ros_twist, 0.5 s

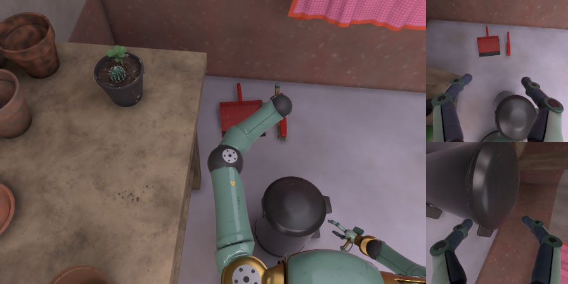R 382 -162 428, 53 67 -52, 27 44 85, 56, tips 0 -34 96, 0 33 97. L 658 100 759, 61 0 -79, 0 -100 0, 57, tips 0 34 96, 0 -34 97. Camera -52 211 1716, 50 6 -86, 11 -99 -1

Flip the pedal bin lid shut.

right_twist: {linear: {x: -0.034, y: -0.044, z: 0.116}, angular: {x: 0.00, y: 0.00, z: 0.00}}
right_gripper: {position: 0.056}
right_thumb: {thumb_x: 0.000, thumb_y: 0.000, thumb_z: 0.000}
right_index: {index_x: 0.000, index_y: 0.000, index_z: 0.000}
left_twist: {linear: {x: 0.000, y: -0.001, z: 0.000}, angular: {x: 0.00, y: 0.00, z: 0.00}}
left_gripper: {position: 0.057}
left_thumb: {thumb_x: 0.000, thumb_y: 0.000, thumb_z: 0.000}
left_index: {index_x: 0.000, index_y: 0.000, index_z: 0.000}
